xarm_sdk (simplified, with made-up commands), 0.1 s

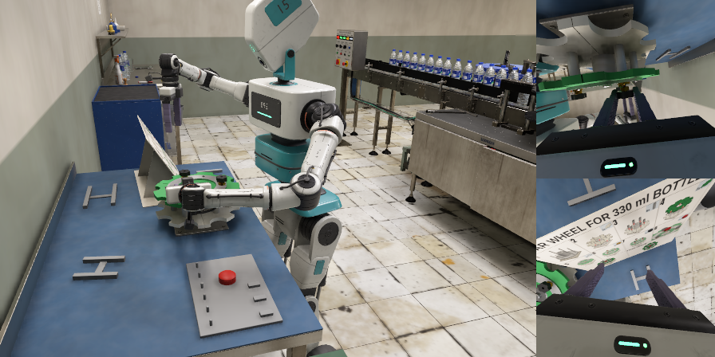R 360 -380 257, 0 0 -100, -64 -77 0, 98. L 483 53 168, -22 -94 -26, 97 -23 0, 35. Base. Camera 897 1263 699, -48 -79 -37, -86 52 1
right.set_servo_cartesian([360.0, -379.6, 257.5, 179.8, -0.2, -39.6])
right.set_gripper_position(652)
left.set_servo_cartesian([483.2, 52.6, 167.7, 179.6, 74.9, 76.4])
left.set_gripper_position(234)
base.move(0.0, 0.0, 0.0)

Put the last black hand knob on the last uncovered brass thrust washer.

right.set_servo_cartesian([360.1, -379.3, 257.7, 179.8, -0.2, -39.6])
left.set_servo_cartesian([483.2, 52.6, 166.7, 181.4, 74.7, 78.1])
left.set_gripper_position(334)
